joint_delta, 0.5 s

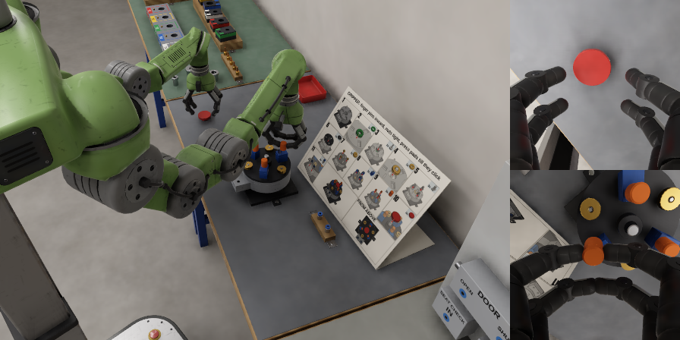R joints -18 39 22 48 126 140 20, 624 -19 153, -1 -1 -100, -56 83 0, 13, tips 18 -15 131, 18 13 130, -18 5 130, -18 -6 129. L joints 19 33 29 29 144 111 -101, 617 378 55, 0 0 -100, 69 -73 0, 58, tips 19 37 147, 18 -36 147, -18 -37 146, -18 37 146. Torso joints 801. Base. Camera -75 -721 1012, 46 55 -70, 76 -65 -1

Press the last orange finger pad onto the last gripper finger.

R486554451474538450550487t500506497i500490495m500493496r500507496 L500500500500500501500501t500500500i500499500m500500500r500500500 B500500500
